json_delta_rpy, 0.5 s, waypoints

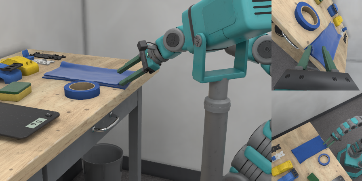R 422 199 938, 57 57 -59, 78 -14 61, 38. Camera -732 643 1325, 87 -37 -33, -39 -92 0

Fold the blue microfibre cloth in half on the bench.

{"arm": {"position": {"x": -11.9, "y": -15.8, "z": 24.5}, "rotation": {"roll": 0.2, "pitch": -0.1, "yaw": -0.1}, "grip": 0.50}}
